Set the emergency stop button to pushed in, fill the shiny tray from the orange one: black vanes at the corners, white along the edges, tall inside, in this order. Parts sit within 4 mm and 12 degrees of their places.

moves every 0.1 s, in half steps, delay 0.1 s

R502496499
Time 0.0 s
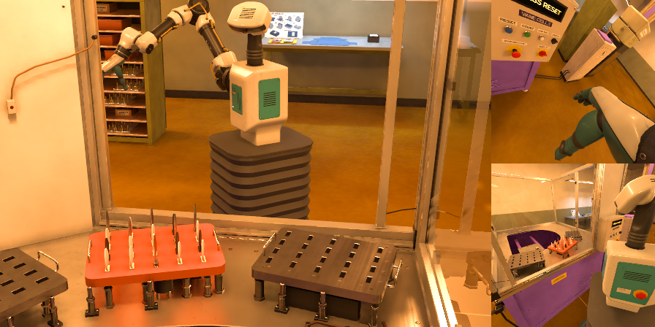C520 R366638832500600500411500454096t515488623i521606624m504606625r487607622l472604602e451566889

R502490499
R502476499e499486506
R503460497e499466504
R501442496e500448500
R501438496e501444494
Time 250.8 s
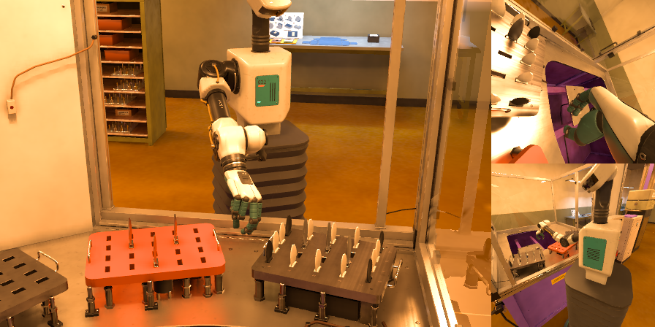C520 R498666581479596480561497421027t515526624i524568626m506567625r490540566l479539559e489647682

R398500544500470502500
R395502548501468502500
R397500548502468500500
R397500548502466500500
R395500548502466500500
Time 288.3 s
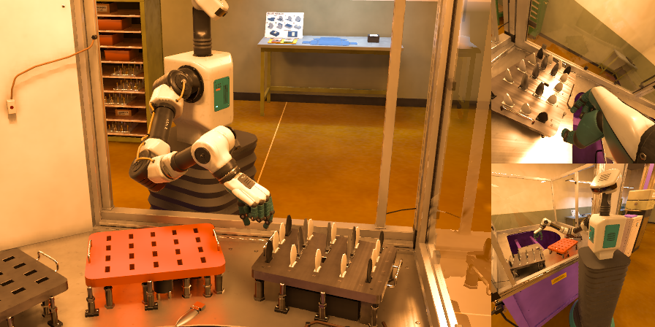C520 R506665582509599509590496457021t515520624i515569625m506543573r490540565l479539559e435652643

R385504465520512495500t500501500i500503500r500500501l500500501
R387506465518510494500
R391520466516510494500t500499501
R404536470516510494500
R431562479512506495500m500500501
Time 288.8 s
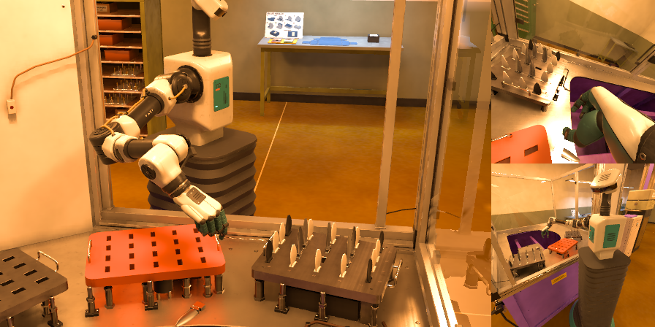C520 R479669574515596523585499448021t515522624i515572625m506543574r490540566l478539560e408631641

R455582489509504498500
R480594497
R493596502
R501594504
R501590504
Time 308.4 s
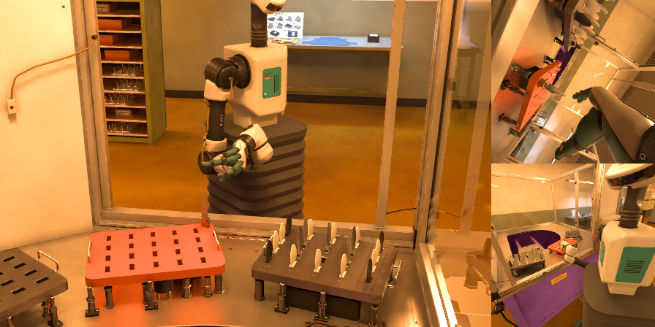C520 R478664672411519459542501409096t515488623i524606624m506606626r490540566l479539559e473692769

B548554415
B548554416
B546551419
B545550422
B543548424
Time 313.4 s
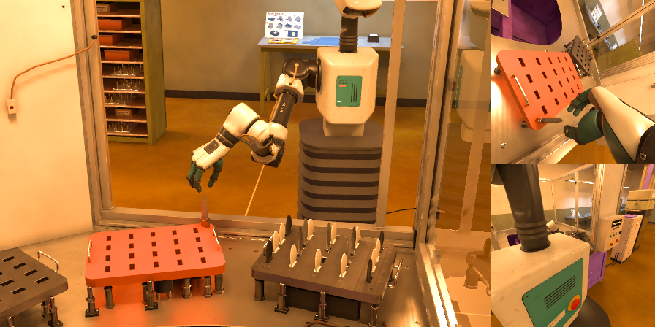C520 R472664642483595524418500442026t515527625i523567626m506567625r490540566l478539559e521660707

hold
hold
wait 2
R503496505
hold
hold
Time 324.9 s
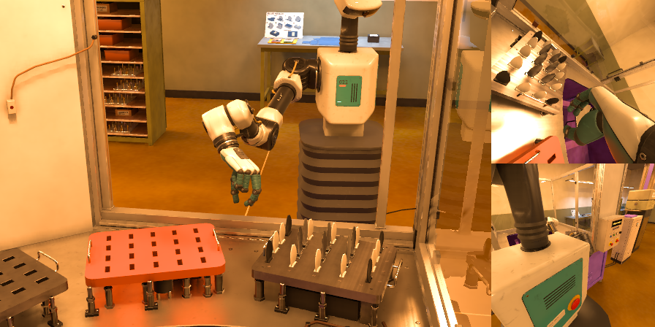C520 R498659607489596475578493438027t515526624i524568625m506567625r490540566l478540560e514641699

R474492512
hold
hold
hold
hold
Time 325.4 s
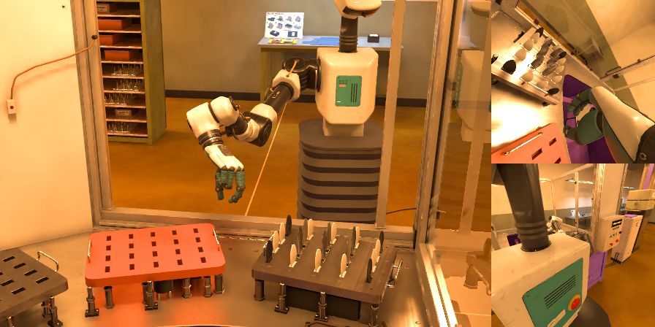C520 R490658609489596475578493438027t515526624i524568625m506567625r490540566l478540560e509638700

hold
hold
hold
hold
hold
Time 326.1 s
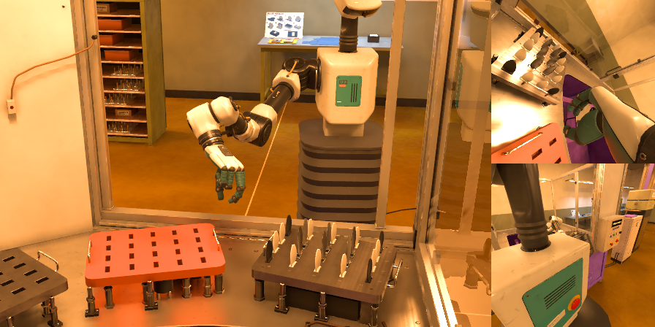C520 R490658609489596475578493438027t515526624i524568625m506567625r490540566l478540560e509639700

done
